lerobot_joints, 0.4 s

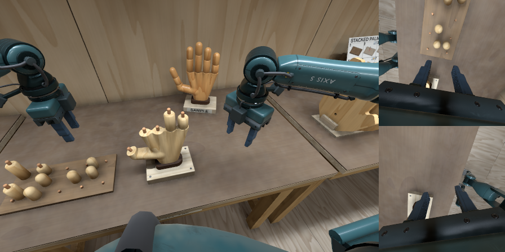R joints 91 59 -89 118 -89 91 -57, 399 -240 201, 0 0 -100, -91 -42 0, 56. L joints 109 40 -114 88 -75 80 132, 517 227 218, 0 0 -100, 100 -2 0, 45. Torso joints 474. Base. Camera 109 -20 556, 70 -17 -69, -24 -97 0
{"right_j1.pos": 91.1, "right_j2.pos": 59.3, "right_j3.pos": -89.2, "right_j4.pos": 117.6, "right_j5.pos": -88.5, "right_j6.pos": 91.2, "right_j7.pos": -56.7, "right_grip.pos": 51, "left_j1.pos": 109.2, "left_j2.pos": 40.4, "left_j3.pos": -113.6, "left_j4.pos": 87.8, "left_j5.pos": -74.7, "left_j6.pos": 79.7, "left_j7.pos": 132.1, "left_grip.pos": 41, "t1.pos": 473.6, "forward.pos": 0.0, "left.pos": 0.0, "turn_left.pos": 0.0}

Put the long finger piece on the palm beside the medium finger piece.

{"right_j1.pos": 91.0, "right_j2.pos": 59.3, "right_j3.pos": -89.2, "right_j4.pos": 117.6, "right_j5.pos": -88.6, "right_j6.pos": 91.2, "right_j7.pos": -56.8, "right_grip.pos": 51, "left_j1.pos": 106.6, "left_j2.pos": 48.4, "left_j3.pos": -116.1, "left_j4.pos": 81.1, "left_j5.pos": -76.9, "left_j6.pos": 78.4, "left_j7.pos": 118.0, "left_grip.pos": 41, "t1.pos": 473.9, "forward.pos": 0.1, "left.pos": 0.2, "turn_left.pos": 0.0}
